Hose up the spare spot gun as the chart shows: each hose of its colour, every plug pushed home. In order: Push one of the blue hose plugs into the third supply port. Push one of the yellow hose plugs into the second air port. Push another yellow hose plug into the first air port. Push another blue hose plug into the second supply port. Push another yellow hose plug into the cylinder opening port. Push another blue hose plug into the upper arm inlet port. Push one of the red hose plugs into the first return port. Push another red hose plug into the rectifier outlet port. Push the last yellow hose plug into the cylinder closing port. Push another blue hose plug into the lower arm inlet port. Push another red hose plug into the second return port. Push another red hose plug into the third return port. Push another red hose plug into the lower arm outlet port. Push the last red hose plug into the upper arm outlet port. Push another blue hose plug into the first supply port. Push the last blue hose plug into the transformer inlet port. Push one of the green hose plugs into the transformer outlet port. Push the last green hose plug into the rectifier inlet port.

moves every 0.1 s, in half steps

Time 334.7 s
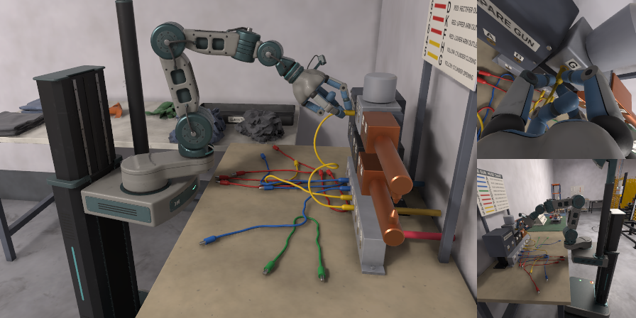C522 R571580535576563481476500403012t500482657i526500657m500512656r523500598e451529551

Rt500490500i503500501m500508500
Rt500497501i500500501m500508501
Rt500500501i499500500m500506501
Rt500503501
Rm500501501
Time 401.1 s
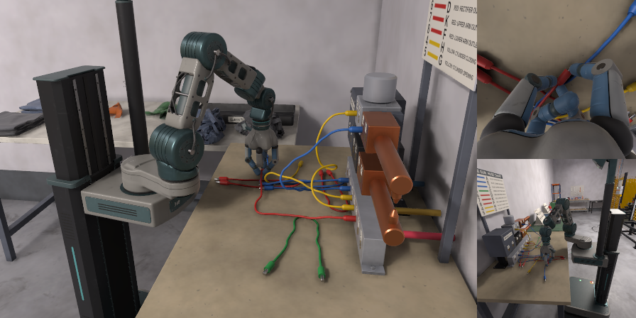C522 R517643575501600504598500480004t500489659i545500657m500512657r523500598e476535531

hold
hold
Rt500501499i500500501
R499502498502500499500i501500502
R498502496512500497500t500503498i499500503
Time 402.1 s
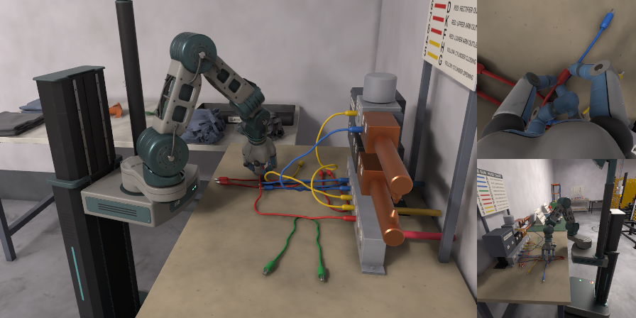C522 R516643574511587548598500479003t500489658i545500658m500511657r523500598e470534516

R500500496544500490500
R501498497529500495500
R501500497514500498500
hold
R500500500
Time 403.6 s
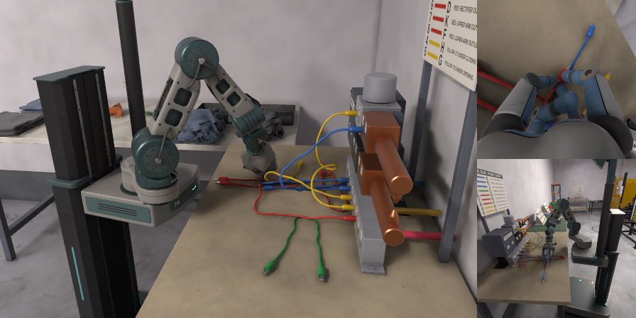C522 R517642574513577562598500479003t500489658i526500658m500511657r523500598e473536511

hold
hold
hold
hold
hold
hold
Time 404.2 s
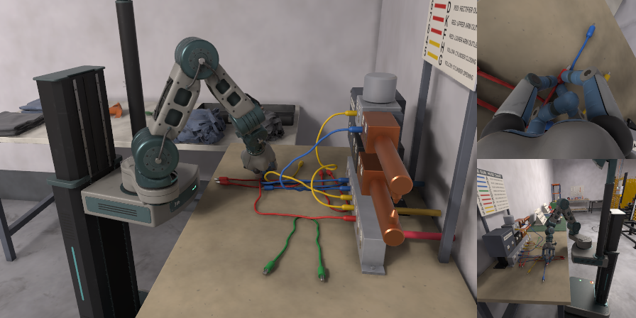C522 R517642574513577562598500479003t500490658i525500658m500511657r523500598e473536511

hold
hold
hold
R500492500
R500480500
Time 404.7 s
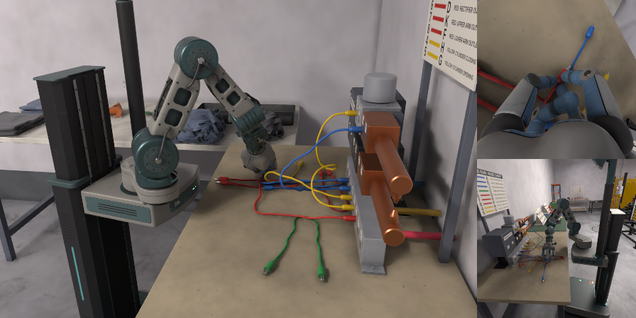C522 R517641574514577562598500479003t500489659i525500658m500511657r523500598e472536510

R498464496498504501500
R495450489496508502500
R488440475488520503500
R484438461483532506500
R478438448478544510500
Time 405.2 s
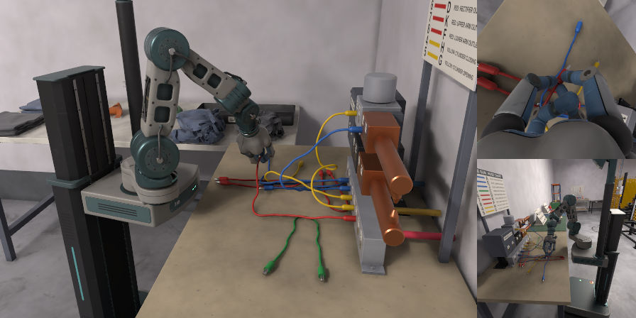C522 R515629569520581554594500466003t500489659i525500658m500511657r523500598e456530506

R478442438475552514500
R482446429479552512500
R489452424485550509500
R495456418492546506500
R501460416497542504500
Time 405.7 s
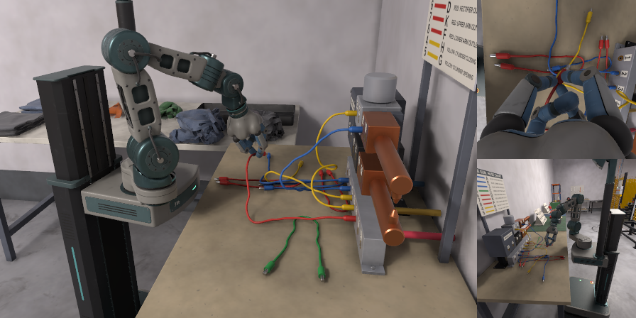C522 R511614547532590529567500426003t500490659i525500658m500511657r523500598e433529495

R504462414499542503500
R507462415498542501500
R514466421498542501500
R526470428498540501500
R547476440498538501500
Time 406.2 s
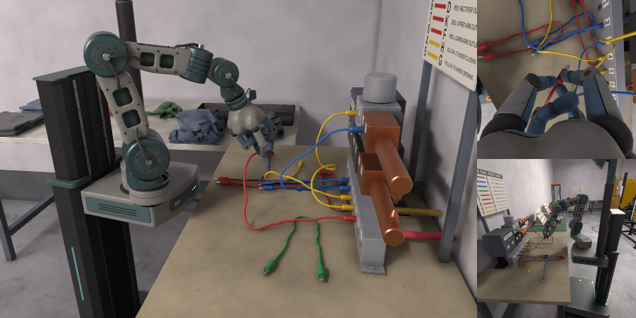C522 R515605526540590515535501406003t500490658i525500658m500511657r523500598e422530493

R564482453500538500500
R577486462501538497500
R584490467500536491500
R589492474501536478500
R593496481499538465500
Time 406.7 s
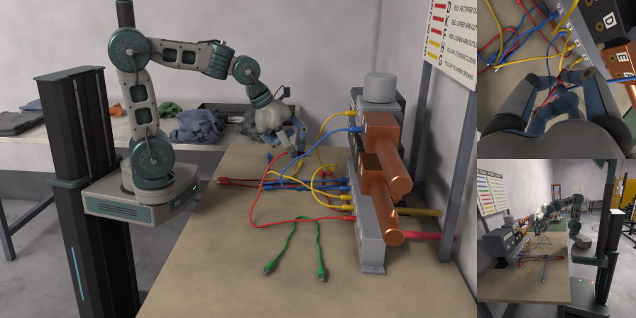C522 R537602516551586502502501400003t500490658i525500658m500511657r523500598e435528498

R590500489498534457500
R584506501495528456500
R574510512496518467500
R564516523495510480500
R548518528498504490500
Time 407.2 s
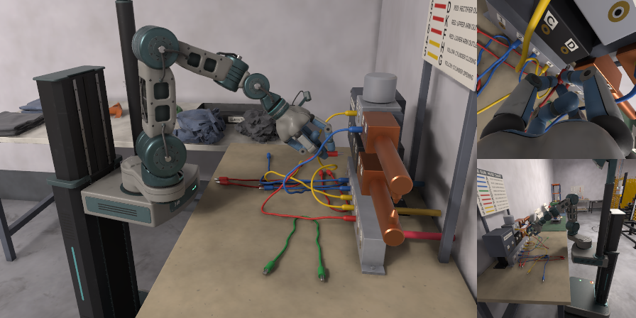C522 R558604518571569488483501402003t500490658i525500658m500511657r523500598e449528504

R535514532
R519508526
R510506517
hold
R502500504t500501499
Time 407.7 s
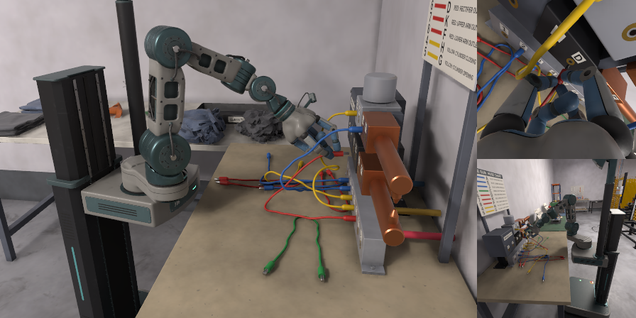C522 R562606522572568488483501401003t500490658i525500658m500511657r523500598e456529508

Rt500501498i498500499
Rt500502497i498500498
R500500500t500504496i497500498
Rt500508496i497500498
Rt500511495
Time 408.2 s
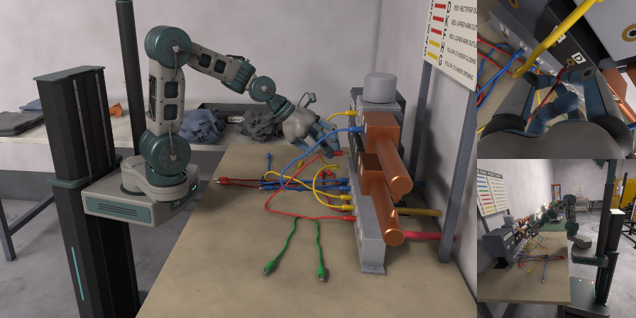C522 R562606523572568488483501401003t500487658i523500656m500509657r523500598e456529508

Rt500514495i499500500
hold
hold
R506496499499502503500
R513494499500502504500
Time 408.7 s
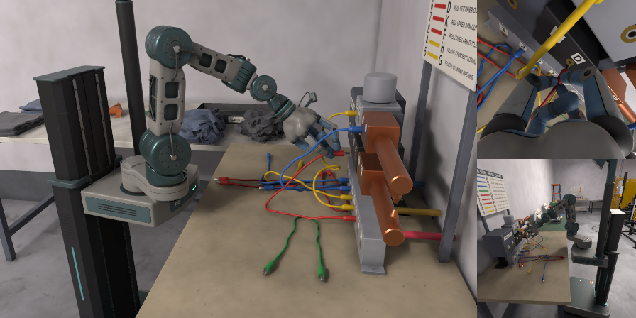C522 R562606522572569488483500402003t500489659i523500657m500511657r523500598e457529508

R515494500501502506500
R513494499501500506500
hold
hold
hold
R503506501
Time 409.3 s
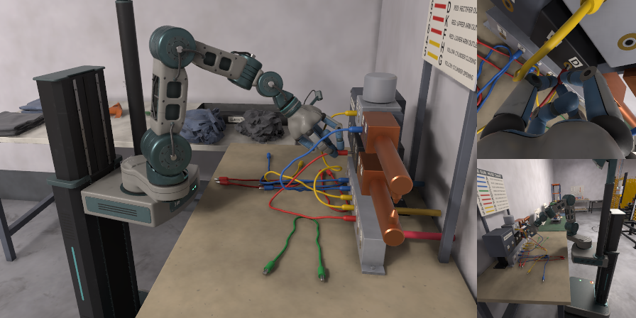C522 R564605522569571488482500402003t500489659i523500657m500511657r523500598e459529509

R506512499500502500500
R507514497
R506512495e508508498
R506508495
R503504496
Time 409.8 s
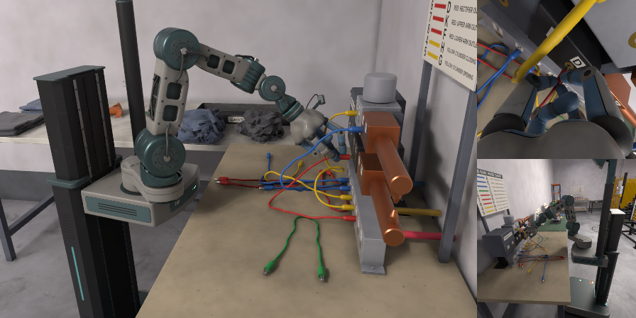C522 R566608521569571487481500402003t500489659i523500657m500511657r523500598e461530509

R507500501t500501499i501500501
R506498499t500502498i502500502
Rt500503496i503500502
Rt500506495i504500502
Rt500509494
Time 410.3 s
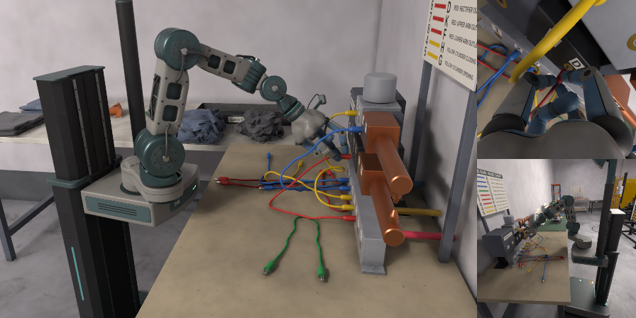C522 R567607521569571487482500402004t500487658i525500658m500510657r523500598e462530509

Rt500512494i502500500
Rt500516494i499500499
R502500499500498500500
R505498496501494502500t500504499i497500499
R512498492501494502500t500505498
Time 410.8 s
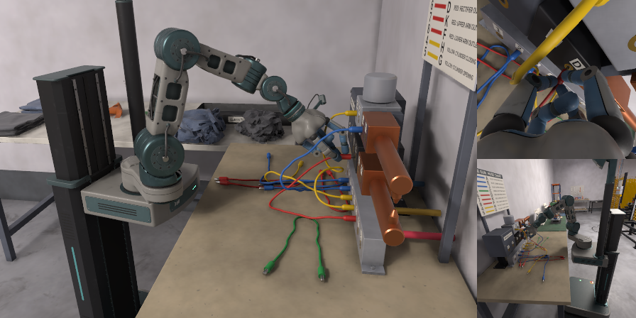C522 R567607521569572489484500401003t500489659i526500658m500511657r523500598e461530509

R519498493500496500500t500505497
R526498494t500507496
R529500495500498500500t500509495
R531498495t500511494i499500499
R532498494
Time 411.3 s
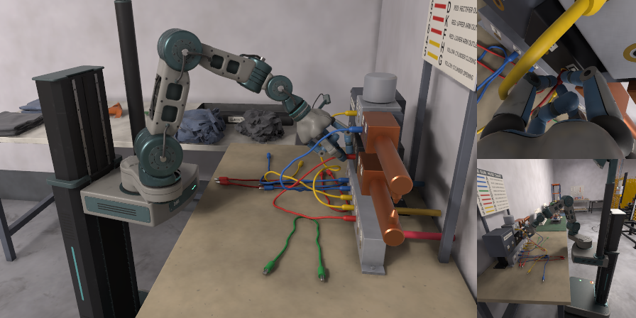C522 R570607520568573490486500401003t500489658i524500657m500511657r523500598e464531509

R526500494t500503499i501500500
Rt500504499
Rt500506498i501500501
Rt500509497i500500502
Rt500511496
Rt500513494
R520502495
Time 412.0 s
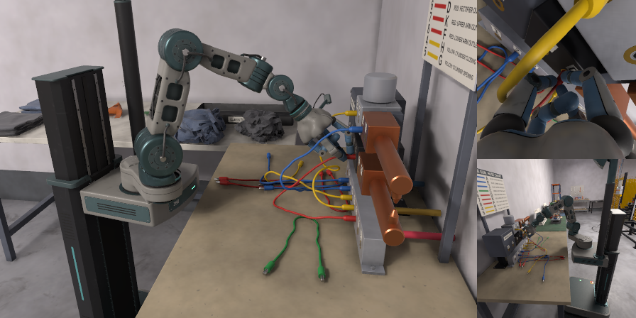C522 R570607520568573491487500401004t500489659i524500659m500511657r523500598e464531509

R515502495
R507502497
R499502498
R495502498
R492500497t500503498i499500497
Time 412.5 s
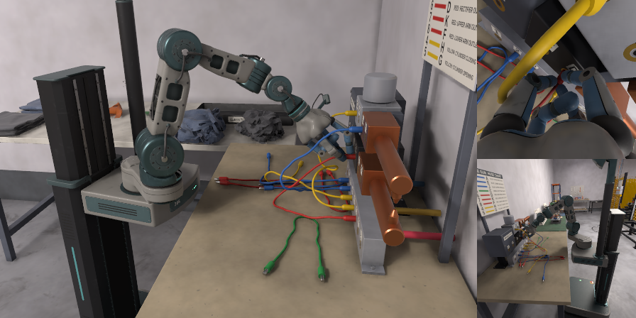C522 R570607520569572490486500401004t500489659i525500659m500511657r523500598e463531509

R493500499t500504496i500500497
Rt500506495i501500498
Rt500509493i500500499
Rt500512493i499500500m500489494
Rt500515492
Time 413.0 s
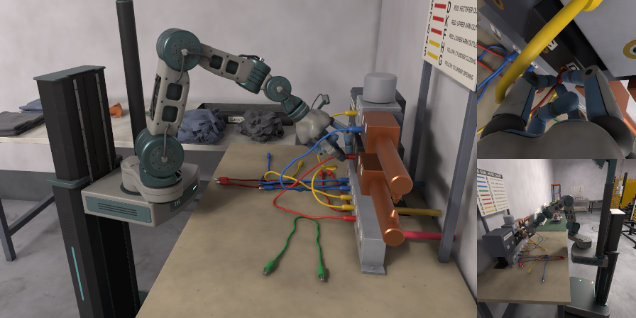C522 R570607520569572490486500401003t500487658i525500657m500509656r523500598e462530509

Rt500490498i503500501m500508500
hold
R494500501t500489498
Rt500491501m500508500
Rt500498502m500507501
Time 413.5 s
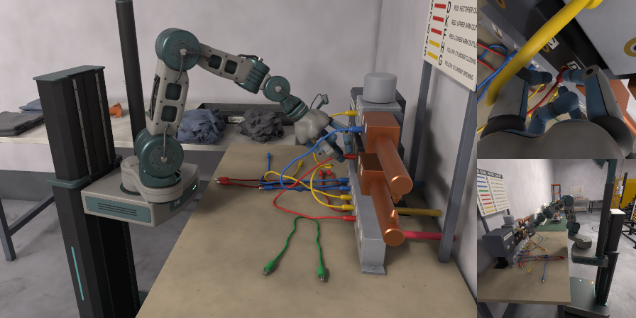C522 R569607520569572490486500401024t500475656i528500658m500518656r523500598e462530508

Rt500501502
hold
hold
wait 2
R494492501
R483484501
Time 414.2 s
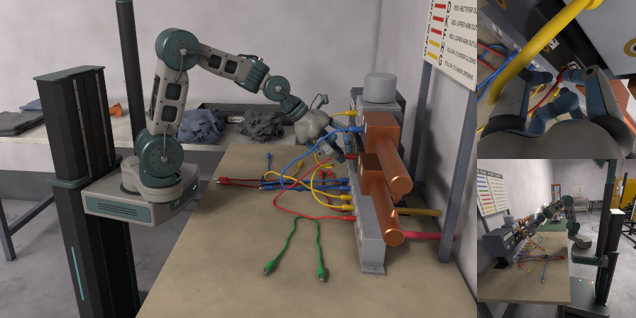C522 R568607520569572490486500401026t500477657i528500658m500522657r523500598e461530508

R464474495500502500500
R448470487
R432472481
R417476479501498506500
R408482492502492514500
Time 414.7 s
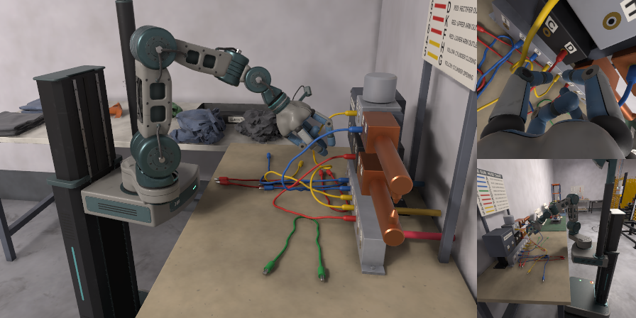C522 R553600517568573490486500401026t500478657i528500658m500522657r523500598e446528502

R406486511502486523500
R411492531501480530500
R421498548500472533500
R440510565500464533500
R462522579497456532500
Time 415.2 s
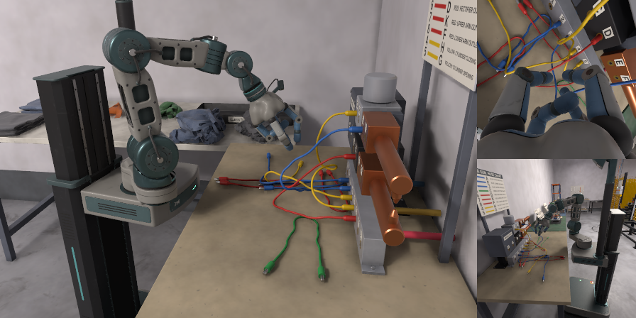C522 R531599526549587503507500400026t500478657i528500658m500522657r523500598e435528496

R480532591493448532500
R491538599492444530500
R497542603489442529500
R502544603488444526500
R516544601488446521500
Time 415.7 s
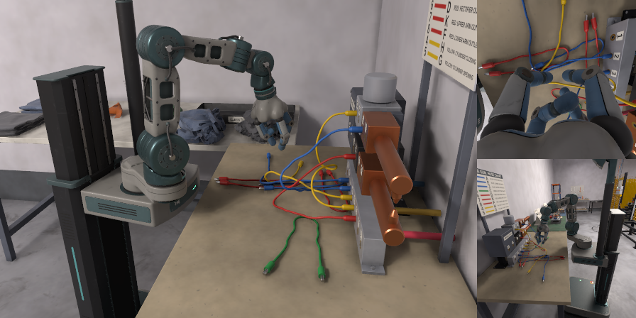C522 R527609552520597512554499416026t500478657i528500658m500522657r523500598e455528508

R529544595487448519500
R546544589485452516500
R558546586485454511500
R563546583486458509500e599548595
R563544579486462509500
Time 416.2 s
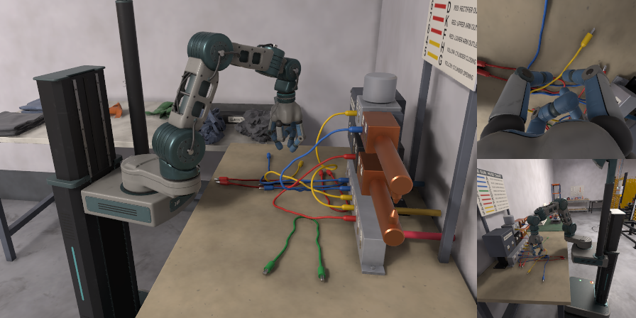C522 R539621576502600503585500448026t500478657i528500658m500522657r523500598e483536531

R562546571487470506500
R557546562490478502500
R543546546494488501500
R531544528496494500500
R517534512
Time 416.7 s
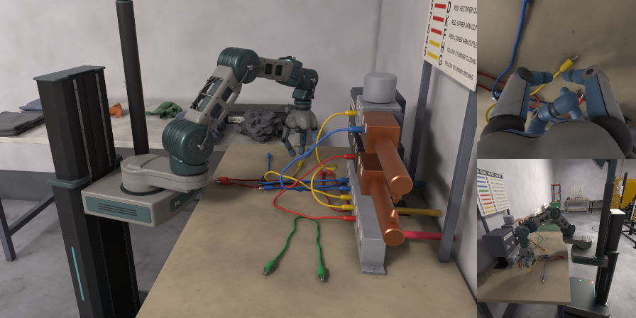C522 R552633590497600494593501465026t500478657i528500658m500522657r523500598e500548551

R506522504
R500510500
hold
hold
hold
Rt500505500i510500499m500496500
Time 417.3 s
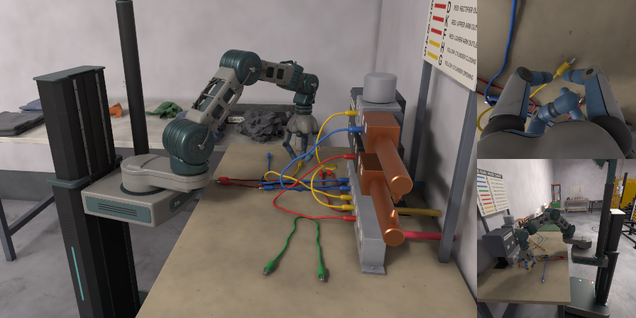C522 R553637591498600494593500464026t500478657i528500658m500522657r523500598e500550551

R500500500500498500500
Rt500504500i510500500
Ri512500500
Ri513500500
hold
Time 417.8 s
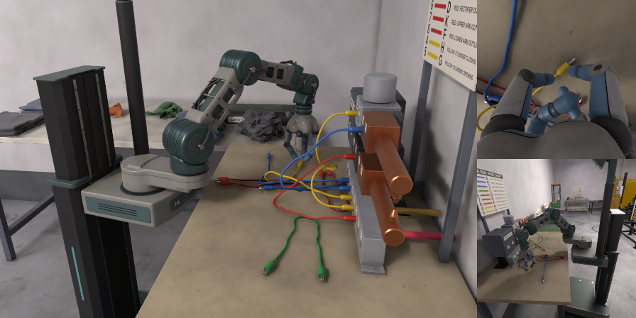C522 R553637591498600494594500465018t500482657i541500657m500518657r523500598e500550551

Ri506500500
hold
hold
R498504501
R496510502500498500500
R496516502500496500500
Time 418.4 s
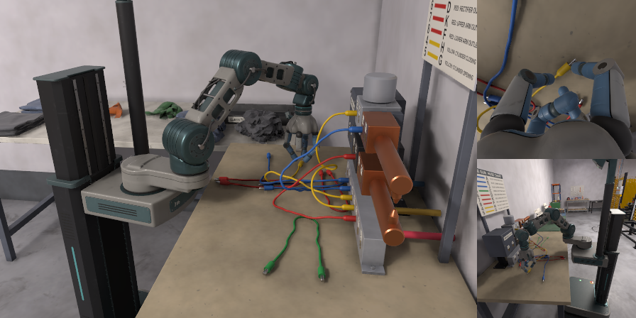C522 R553638591498600494594500466017t500482657i549500657m500518657r523500598e500550552

R496520502500494500500
R498520501
R498518501
R500512500
R499508498
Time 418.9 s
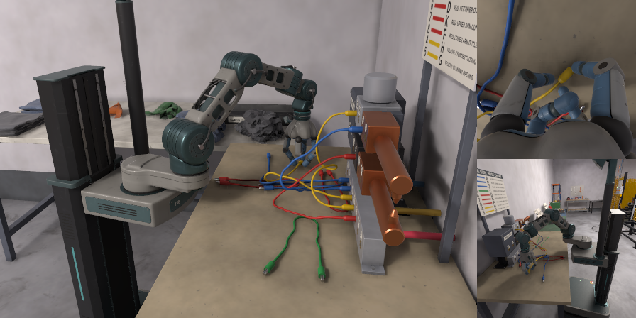C522 R552642591498600494595500468017t500482657i550500657m500518657r523500598e501551552

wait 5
Rt500502500m500498500
hold
hold
Rt500502500m500498500
Rt500502500
hold
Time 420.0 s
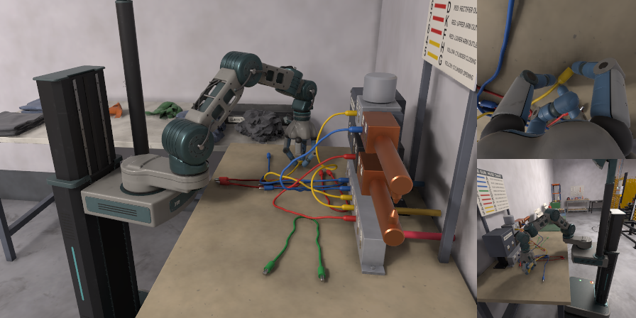C522 R552642591499600495595500468012t500485657i550500657m500516657r523500598e501551552

Rt500502500m500498500
Rt500502500
Rt500502500m500498500
Rt500502500m500498499
Rt500502500m500497499
Rt500502500
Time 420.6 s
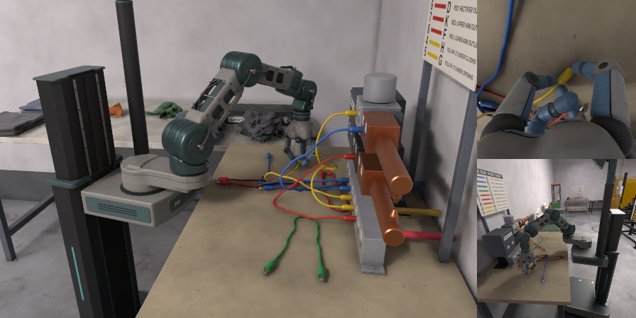C522 R552642591499600495595500468006t500488658i550500657m500513657r523500598e501551552

Rt500502500
Rm500497499
hold
R501504497504500498500
R500504496512500497500
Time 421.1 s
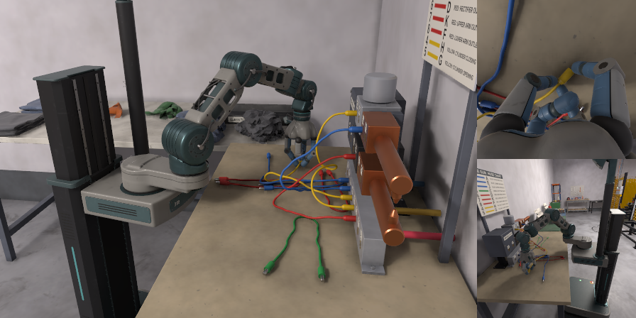C522 R552642591499600496595500468004t500489658i550500657m500513657r523500598e501551551

R498504492527500492500
R498504492544500486500
R498500490558500482500
R495500489563500479500
R496500491563500479500e471504410
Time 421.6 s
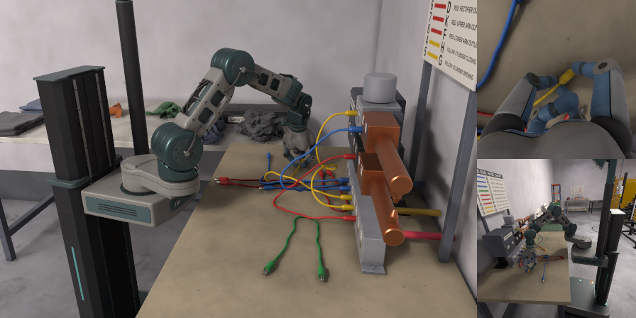C522 R552643590510595530595499469005t500489658i550500657m500513657r523500598e494546532

R496500491561500480500i501500500e483520422
R498500492552500484500e500520443
R499500494539500489500e506522460
R501500497523500493500
hold
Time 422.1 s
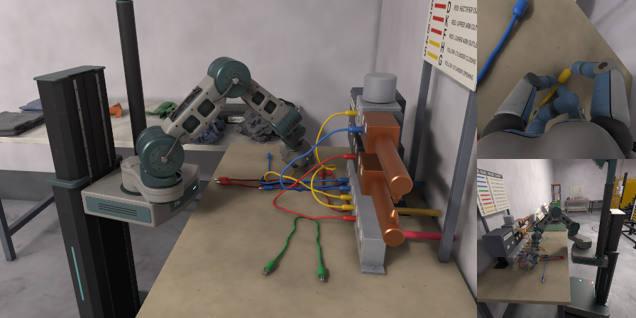C522 R552643590523570567595500468005t500489658i550500657m500513657r523500598e492550519

hold
hold
hold
R500496500m500491496
R500494500
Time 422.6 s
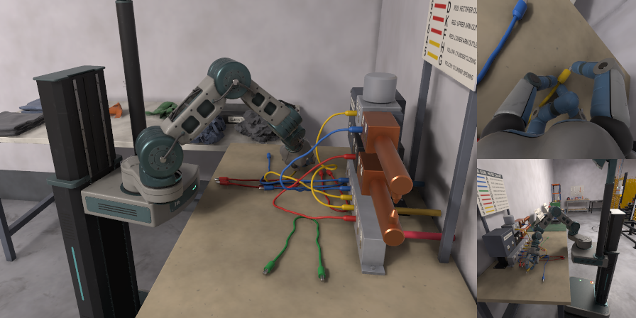C522 R552642590523569568595500468004t500489658i550500657m500512657r523500598e492551518

hold
hold
hold
Ri492500502
R500498500
Ri491500501
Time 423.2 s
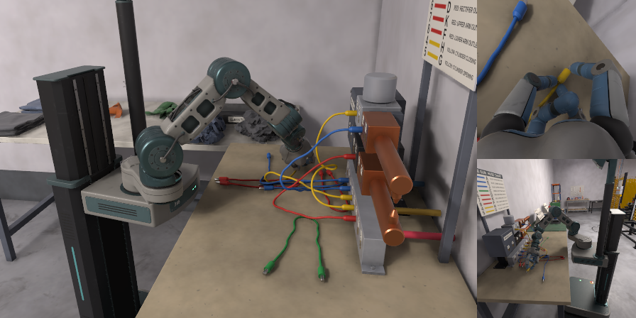C522 R552642590523570568595500468004t500489658i546500659m500511657r523500598e492550518

Ri489500500
Ri488500499
Ri488500499
Ri489500499
hold
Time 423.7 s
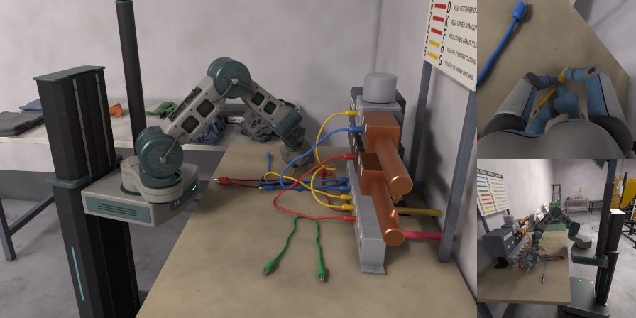C522 R552642590523570568595500468004t500489658i530500658m500511657r523500598e492550518

hold
hold
R500492500
R499480498
R497462499498502501500
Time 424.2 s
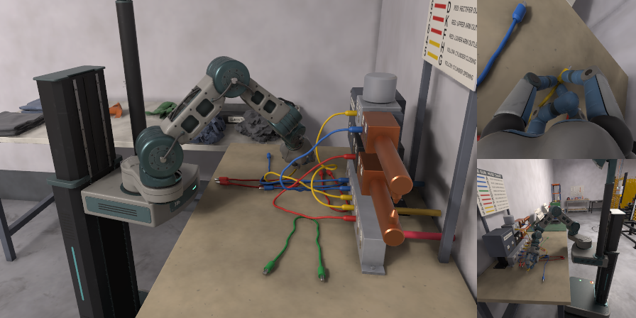C522 R552640590523569568595500468004t500489658i526500658m500511657r523500598e491549518

R493446499495506503500
R485432496485516505500
R477422493476526509500
R469416490468536517500
R466416485467542520500
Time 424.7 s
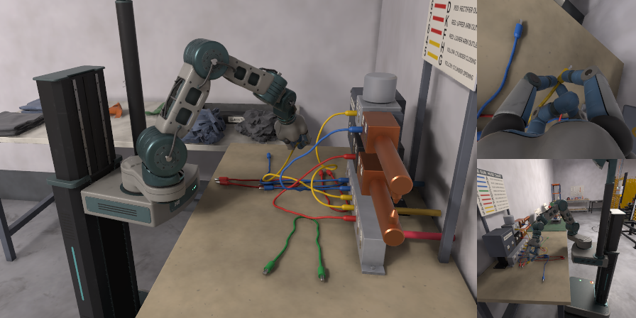C522 R547622587528581552588500452004t500489658i526500658m500511657r523500598e476537518

R463420473471544518500i501500500
R460428461479542516500
R459438449489540510500
R459446440495536504500t500502499
R459448435496534502500
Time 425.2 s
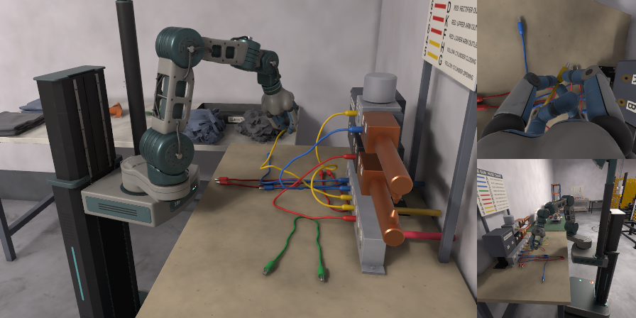C522 R537604576533590528564500423004t500489658i527500658m500511657r523500598e461530513

R458448433498534501500t500504498i499500499
R458450434498534501500t500505498
R462450432498534501500t500507497i498500499
R472452431499534503500t500508497i498500500
R484456428499532503500t500508497i498500501
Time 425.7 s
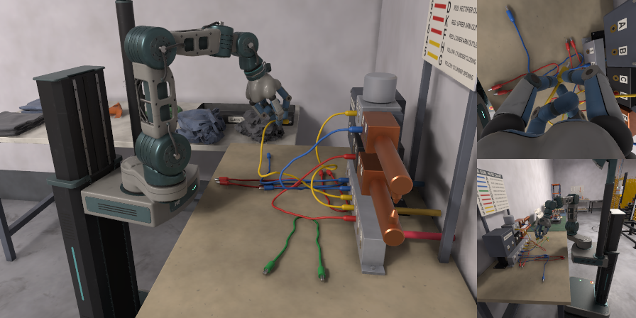C522 R528592559539590518541500409003t500490658i526500657m500511657r523500598e446528501

R498456424498532501500t500508496
R509458421498532501500i498500501
R517460419498530501500t500508495
R525464420498530496500
R538470429500532485500
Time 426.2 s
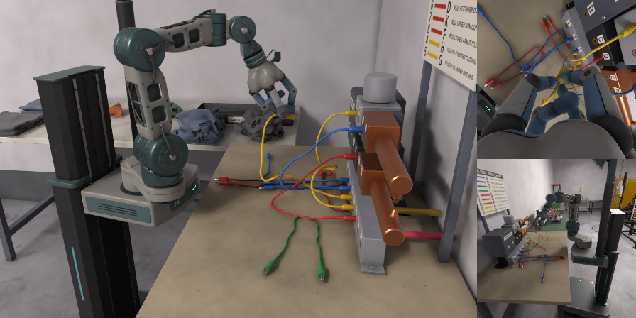C522 R529581539543590507514501401003t500490658i526500658m500512657r523500598e441528498

R552478441499532474500
R567488455496530462500
R580496467495528456500
R580502478496520462500
R575506485496512473500
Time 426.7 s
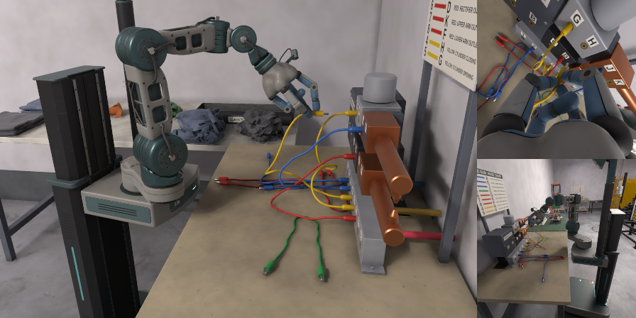C522 R548576525567573491486500401002t500490658i525500659m500512657r523500598e442528499

R565508487497506484500
R553510491
R537508494
R525504497499500498500
hold
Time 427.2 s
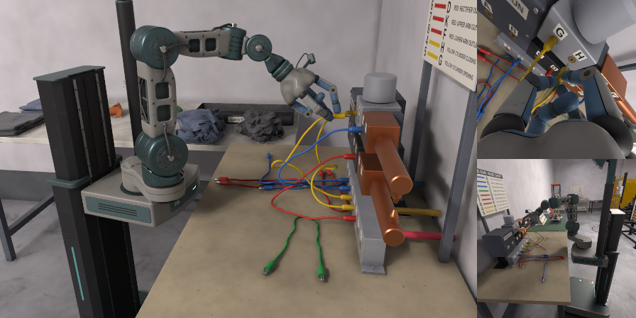C522 R560578523572568488483500401002t500490658i525500659m500512657r523500598e449528504

Rt500500499i501500498
R500498500i503500498
Ri506500498
Ri504500498
Rt500502500i502500500m500492496
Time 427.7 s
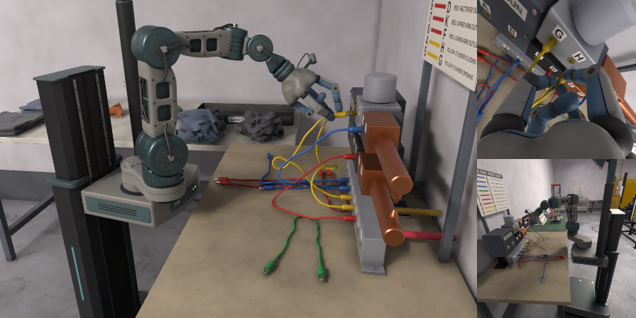C522 R561578523572568488483500401004t500488658i530500656m500511657r523500598e449528504

Ri498500501
Ri493500501
Ri493500501
Ri493500501m500492496
Ri493500501m500491495
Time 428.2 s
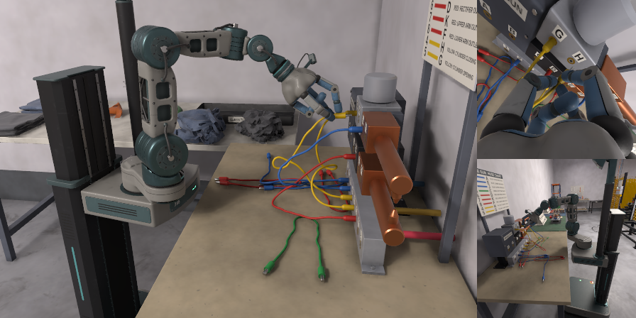C522 R561578523572568488483500401004t500489658i526500658m500511657r523500598e449528504

Ri494500500m500485492
Ri495500498m500483490
Ri499500497
R504500500502498504500i506500499
R511498499502494508500i507500499m500484490
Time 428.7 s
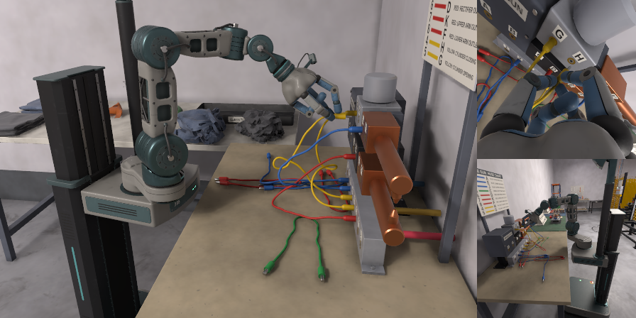C522 R561578523572569488484500401002t500488659i525500658m500509657r523500598e450528504

R514496498501490513500i507500499m500490494
R517494499502488514500i505500498m500493496
R513494499502490510500i501500499m500494497
R506498499i496500500
Ri492500501
